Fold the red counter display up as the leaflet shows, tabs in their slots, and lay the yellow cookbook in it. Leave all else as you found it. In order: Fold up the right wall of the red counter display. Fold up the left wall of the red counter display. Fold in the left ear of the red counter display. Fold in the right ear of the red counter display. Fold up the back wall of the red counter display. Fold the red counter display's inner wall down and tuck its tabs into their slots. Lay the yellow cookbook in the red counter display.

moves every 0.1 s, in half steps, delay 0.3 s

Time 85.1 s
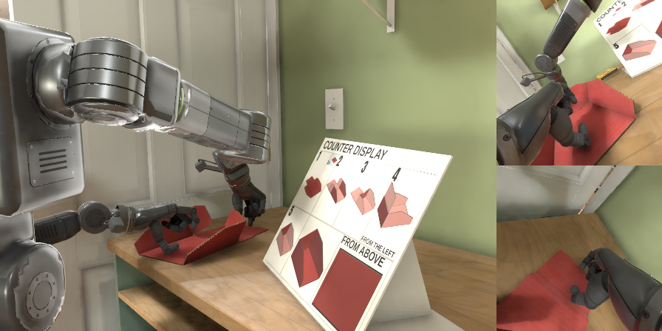C507 R495583575497600494546507588021t516525618i515579619m506544571r490540562l479539556e497515480 L462577528562575523433566465028t516483607i516423608m506456574r490460566l479460559e346567477

R495518493t499494490i501496487l500499503
R496512495t499496492i502492486
R496500499t500493496i502496490r500500502l500500502 Lt500503498
R496490499t499495498i501495493r500500502
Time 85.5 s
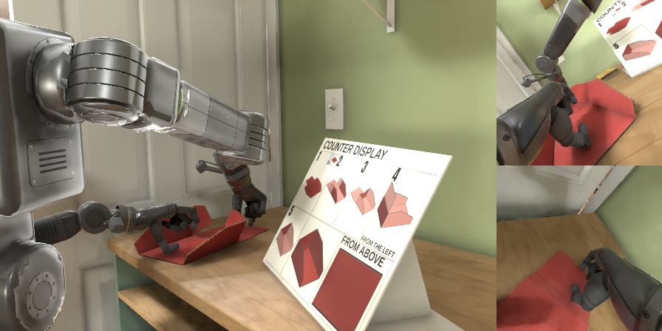C507 R496584575497600494547507588019t517526614i515577614m506543571r490540562l479539556e496515480 L462577528562575522433566465029t516484607i516423608m506456574r490460566l479460559e346567477

R493486498i501496496l500500501
R493484498t500498499l500500501 Lt499503498
R492484496i500495500
R492488496i500495501
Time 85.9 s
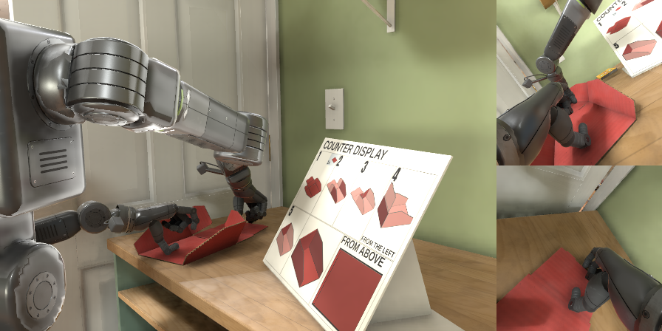C507 R496584575496600493547508588027t516518607i517578603m506544574r490540565l479539559e495516481 L462577528562575522433566465028t517483607i516423608m506456574r490460566l479460559e346567476

Ri500494502 Lt499503498
Ri500494502
Ri500493502
Lt499502498
